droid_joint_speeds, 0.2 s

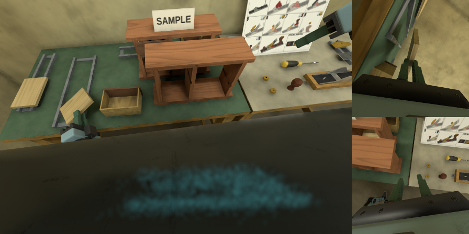R joints 69 82 -27 124 -95 89 19, 426 -402 305, 49 7 -87, 31 -94 10, 36. L joints 47 60 -87 129 -50 -94 34, 413 314 81, 95 31 -6, -4 30 95, 11. Torso joints 478. Base. Head -8 62. Camera 126 -8 530, 46 -6 -89, -13 -99 0

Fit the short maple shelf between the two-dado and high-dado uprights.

[0.01, 0.00, 0.01, 0.01, 0.01, 0.01, 0.00, 0.68, -0.14, -0.36, -0.37, -0.04, -0.98, -0.08, -0.17, 1.00, -0.002, 0.000, 0.000, 0.00, 0.00, 0.00]
